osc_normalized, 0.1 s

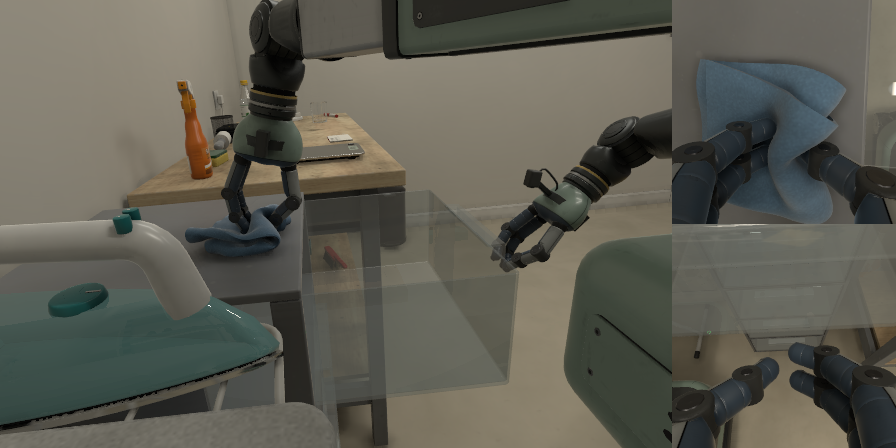R 550 120 788, 0 70 -71, 100 0 0, 7, tips 0 -12 145, 12 11 147, -12 11 147. L 514 503 906, 4 25 -97, -14 -96 -25, 13, tips 0 16 147, 12 -14 148, -12 -15 148. Camera -23 416 1092, 94 -4 -35, -7 -99 -8

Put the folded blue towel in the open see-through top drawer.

[0.000, 0.000, 0.000, 0.000, 0.000, 0.000, 0.89, 0.000, 0.000, 0.000, 0.000, 0.000, 0.000, 0.000, 0.000, 0.000, 0.000, 0.010, 0.033, 0.022, -0.008, 0.000, 1.00, 0.000, -0.025, -0.006, 0.000, 0.016, -0.006, 0.000, 0.015, -0.006]
